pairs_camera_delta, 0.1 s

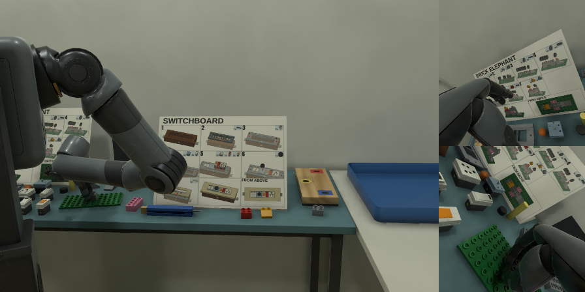R -433 161 1307, 18 91 37, -35 -29 89, 16, tips 17 33 122, 24 57 122, 6 73 126, -14 43 56. L -648 -97 1303, 3 96 27, 38 24 -89, 96, tips 17 13 122, 29 -106 123, 6 -107 125, -18 -107 121. Base. Camera 1286, -3 -96 -27

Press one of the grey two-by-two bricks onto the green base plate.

R: position x=+0 y=+1 z=+2 rotation rx=-0.1 ry=+0.0 rz=+0.0 grip=-15 thumb thumb_x=+3 thumb_y=+22 thumb_z=-8 index index_x=+0 index_y=-3 index_z=-1 middle middle_x=+0 middle_y=-21 middle_z=-7 ring ring_x=+0 ring_y=+0 ring_z=+0 | L: position x=+0 y=+0 z=+0 | base forward=+0 left=+0 turn_left=+0.0
